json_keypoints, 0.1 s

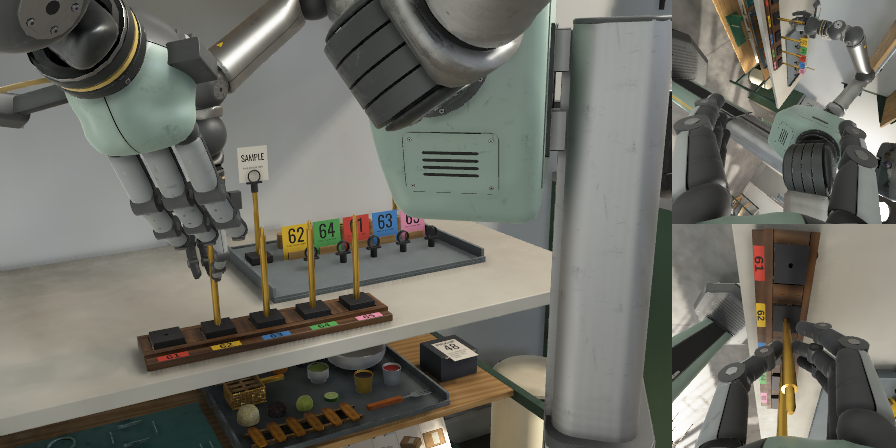R 499 -165 137, 0 0 -100, 76 -65 0, 7, tips 0 -9 145, 23 23 147, 0 16 145, -23 22 146. L 206 367 450, 11 -88 -47, 24 -44 87, 126, tips 0 76 145, 23 -74 147, 0 -74 147, -23 -74 147. Base. Camera -65 843 527, 31 -91 -27, -95 -31 -3
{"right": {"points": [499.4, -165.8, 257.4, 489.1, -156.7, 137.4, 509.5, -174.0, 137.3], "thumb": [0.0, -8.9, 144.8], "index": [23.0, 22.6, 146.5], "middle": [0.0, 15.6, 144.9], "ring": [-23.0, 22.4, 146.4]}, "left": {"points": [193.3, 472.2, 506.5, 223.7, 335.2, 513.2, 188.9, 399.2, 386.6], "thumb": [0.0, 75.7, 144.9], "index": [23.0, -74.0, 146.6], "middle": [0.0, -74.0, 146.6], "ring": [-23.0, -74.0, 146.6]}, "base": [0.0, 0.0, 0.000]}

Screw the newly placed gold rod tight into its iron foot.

{"right": {"points": [499.5, -164.6, 257.7, 494.9, -155.3, 137.8, 503.9, -173.1, 137.7], "thumb": [0.0, 1.0, 139.9], "index": [23.0, 22.9, 146.6], "middle": [0.0, 4.8, 140.9], "ring": [-23.0, 22.7, 146.5]}, "left": {"points": [193.0, 472.3, 506.5, 223.4, 335.3, 513.2, 188.7, 399.4, 386.6], "index": [23.0, -74.1, 146.5], "middle": [0.0, -74.1, 146.5], "ring": [-23.0, -74.1, 146.5]}, "base": [0.1, 0.1, 0.000]}
